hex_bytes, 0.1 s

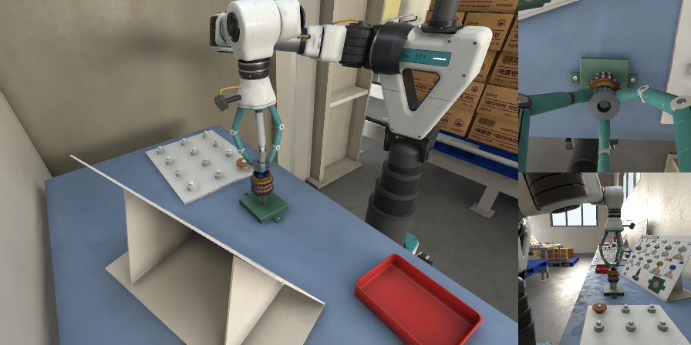R -17 352 551, 0 100 0, -13 0 99, 33, tips 0 -23 199, 18 11 199, -21 12 199. Base. Camera 490, -3 57 82, 100 6 0

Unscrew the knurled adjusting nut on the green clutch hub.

8008008007FF8027F1E60800800800800800800800800800800800800
